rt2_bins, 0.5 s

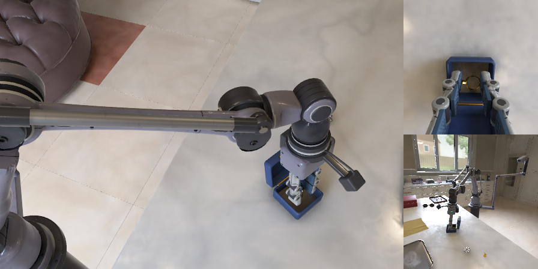R 549 -109 946, 3 -10 -99, -96 -28 0, 25. Camera 309 -343 1567, 15 57 -81, 93 -36 -8

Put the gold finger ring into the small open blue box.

0 128 128 119 128 128 128 225
